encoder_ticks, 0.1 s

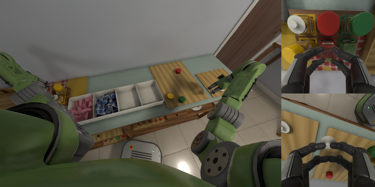R joints 33 29 47 34 144 133 -31, 589 -456 79, 16 15 -98, -69 73 0, 8, tips 18 -12 130, 18 12 130, -18 6 127, -18 -6 128. L joints 62 64 7 33 134 128 6, 379 762 112, 1 4 -100, -41 91 3, 18, tips 19 16 145, 18 -18 145, -18 -17 145, -18 17 145. Torso joints 671. Base. Head 9 57. Camera 103 12 664, 53 8 -84, 15 -99 0
2419,2372,2578,2430,3687,3559,1696,8,18,-12,130,18,12,130,-18,6,127,-18,-6,128,2755,2774,2131,2429,3573,3503,2120,18,19,16,145,18,-18,145,-18,-17,145,-18,17,145,671,0,0,2048,2147,2701

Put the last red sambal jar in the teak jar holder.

2420,2373,2578,2430,3688,3559,1696,0,18,-5,125,18,0,124,-18,0,124,-18,0,124,2754,2779,2105,2426,3594,3467,2142,4,17,6,141,20,-2,139,-16,-3,140,-16,4,140,671,0,0,2048,2148,2700
